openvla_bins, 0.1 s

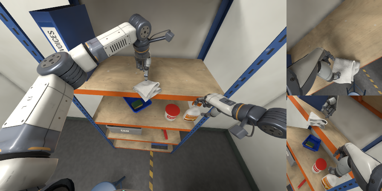R 270 63 455, -14 40 91, -39 -86 32, 25, tips 15 19 124, 15 75 125, 6 43 74, -10 40 66, -21 39 59. L 17 -101 496, 2 87 48, -9 48 -87, 28, tips 15 -17 124, 15 -76 126, 7 -44 74, -10 -41 66, -21 -39 59. Camera 1666, 0 -67 -74

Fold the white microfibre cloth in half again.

128 128 128 128 128 128 66 128 128 128 128 128 128 128 128 128 128 128 128 128 128 128 128 127 127 123 128 128 75 128 128 128 128 128 128 128 128 128 128 128 128 128 128 128
